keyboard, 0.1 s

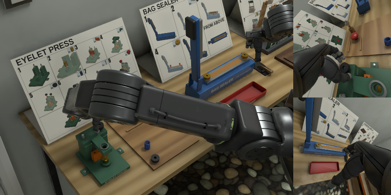R 340 660 909, 0 100 0, -5 0 100, 81, tips 13 -10 103, 18 89 104, 3 89 105, -11 90 102, -24 88 86. L -134 827 764, 0 100 -1, -24 -1 -97, 40, tips 13 -13 104, 20 -66 105, 6 -66 106, -8 -34 56, -18 -33 50. Base. Camera 939, 1 68 73, 100 -1 0

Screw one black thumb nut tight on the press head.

L> a1 q10 x1
